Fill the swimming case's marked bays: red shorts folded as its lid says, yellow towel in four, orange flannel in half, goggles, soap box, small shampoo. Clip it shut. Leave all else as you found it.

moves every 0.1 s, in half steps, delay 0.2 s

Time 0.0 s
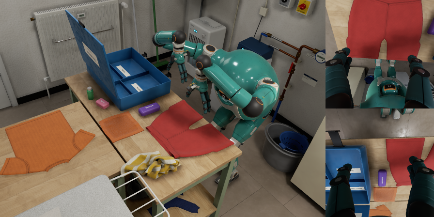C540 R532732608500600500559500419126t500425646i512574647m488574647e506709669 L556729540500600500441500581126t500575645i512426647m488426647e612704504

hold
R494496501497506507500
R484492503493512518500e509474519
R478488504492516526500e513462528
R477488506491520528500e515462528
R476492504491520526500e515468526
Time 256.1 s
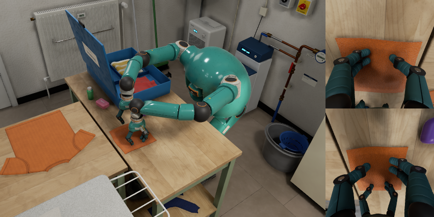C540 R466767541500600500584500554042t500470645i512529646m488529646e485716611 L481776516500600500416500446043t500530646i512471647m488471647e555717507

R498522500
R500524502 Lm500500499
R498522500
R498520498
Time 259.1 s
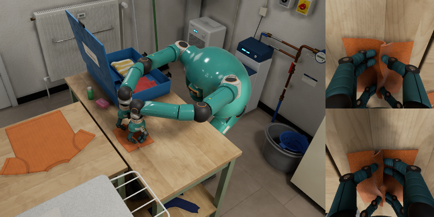C540 R465777539500600500584500554008t500489641i512514643m488514643e484722611 L481777515500600500416500446010t500512641i512484644m488485644e555717507

R498508498i500502502m500502502 L500510498t500504502i500499501m500499501
Rt500496502 Li500499501m500499501
Rt500495502i500503502m500503502 Lt500505503i500498502m500497502
Rt500493502i500506502m500506502 Lt500507503i500495502m500495502
Rt500492502i500507502m500507502 Lt500509503i500494502m500493502
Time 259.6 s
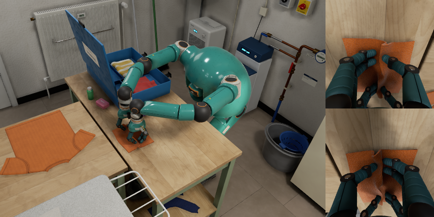C540 R465777539500600500584500554013t500485643i512515645m488515645e484722611 L481777516500600500416500446013t500515643i512484645m488485645e555717507

Rt500492502i500508502m500508502 Lt500509502i500493502m500493502
Rt500493502i500508502m500508502 Lt500509502i500493502m500492502
Rt500493502i500508502m500508502 L502510500t500509502i500493502
R500510500t500494502i500508502m500508502 Lt500508502i500493502m500493502
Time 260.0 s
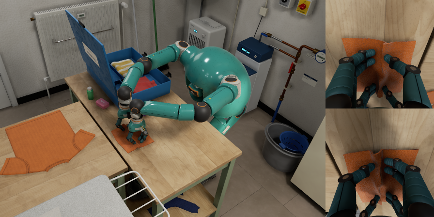C540 R465777539500600500584500554022t500480644i512518645m488518645e484722611 L481777515499600500416500446021t500520644i512482645m488482645e555717507

Rt500496501i500504501m500505501 Lt500503501i500496501m500496501
R500510500t500505499i500497500m500497500 Lt500494499i500503500m500503500
Rt500513496i500490498m500490498 Lt500486496i500509498m500509498
Rt500520492i500485495m500485495 L500510498t500479492i500515495m500514495
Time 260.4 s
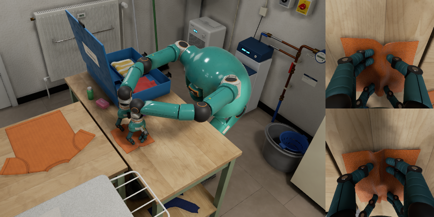C540 R465777539500600500584500554026t500478645i512521646m488521646e484722611 L481777516499600500416500446027t500523645i512480646m488479646e556717506

Rt500520491i500483494m500483494 Lt500480491i500516494m500516494
Rt500513495i500488496m500488497 Lt500488495i500511497m500511497
Rt500506499i500493499m500495500 L502506500t500497500i500505500m500504500
R500506500t500502501i500496500m500498501 L502508500t500500502i500502501m500501502
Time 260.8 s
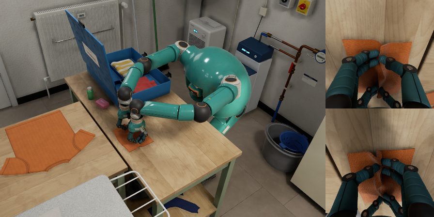C540 R465777539500600500584500554000t500493640i512510643m488509643e484722611 L481778515500600500416500446000t500506639i512491643m488492642e555717507

Rt500500501i500498500m500499501 Lt500502502i500500501m500499501
R500510500t500499502i500499501m500500501 Lt500503502i500499501m500498501
Rt500498502i500500501m500501501 Lt500503502i500498501m500498501
Rt500497502i500501501m500502501 Lt500504503i500497502m500497502
Rt500495503i500504502m500504502 Lt500508504i500494503m500494503
Rt500499501i500501501m500502501 Lt500503502i500498502m500498502
R498510498t500502499i500498500m500499500 Lt500497500i500503500m500503500
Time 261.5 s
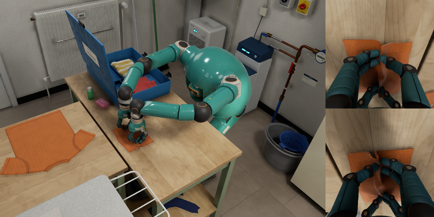C540 R465777539500600500584500554002t500490643i512510645m488509644e484722611 L481777516499600500416500446001t500509643i512491644m488491644e556717506

Rt500504499m500498500 Lt500494498i500504499m500504499
R500510500t500505498i500496499m500496499 L500510498t500492497i500506498m500506498
Rt500512495i500491497m500491497 Lt500489495i500509497m500509497
Rt500519490i500485494m500485494 Lt500486493i500512495m500511495
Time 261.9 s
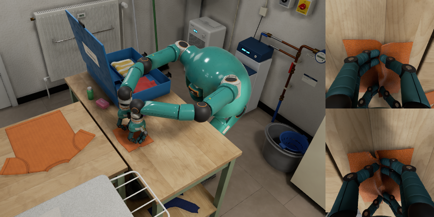C540 R465777539500600500584500554001t500491643i512509645m488509645e484722611 L481777516500600500416500446000t500508643i512492644m488492644e555717506

R498508498t500525485i500480490m500481491 Lt500477486i500519491m500518491
Rt500525484i500479490m500480490 Lt500476485i500520490m500520490
R500510500t500525484
Ri500479490 Lt500477485i500520490
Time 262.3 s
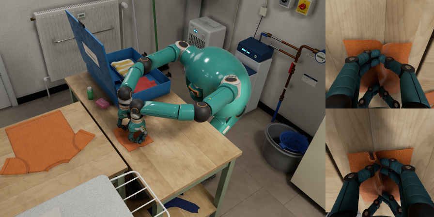C540 R465777539500600500584500554000t500493643i512508644m488507644e484722611 L481777515500600500416500446000t500505642i512494644m488494644e555717506

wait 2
Rt500525484 Lm500520490
hold
Lt500476485
hold
R498508500
R498498498 L500500498i500520489m500520489
R498488498500498500500 L500488500500498498500
R502478498 L500478500500496498500
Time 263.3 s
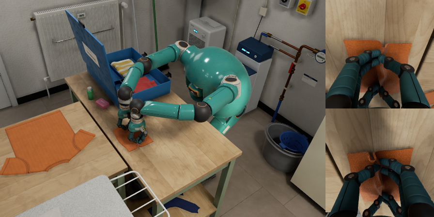C540 R465777539500600500584500554000t500493643i512507645m488507644e484722611 L481777515500600500416500446000t500505642i512495644m488494645e555717507

R504472497500498500500 L500472502
R502472498 L500472502500498500500
R502474500500498500500 L500472502500498500500
R505468503 L503466504500498502500
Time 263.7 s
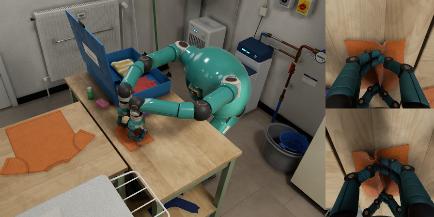C540 R465772539500600500583500556000t500493643i512507645m488507644e486719610 L481772516501600500417500444000t500504642i512495644m488494644e555715507

R507462507498500502500 L507458507498500502500
R509458506496500503500 L509456506496500503500
R509456506497500505500 L507458507497500505500
R509458504 L507460507
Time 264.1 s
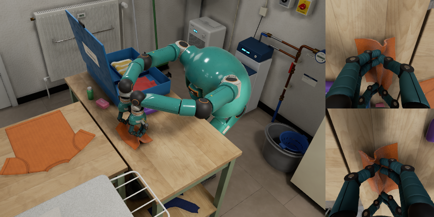C540 R466764540498600499583502556000t500493643i512507645m488507644e484715613 L483763517499600499417498444000t500504642i512495644m488494644e557711507

R507462507498500502500i500480489 L509464506498500502500
R505476505 L505476505
hold
R498500500500500500500
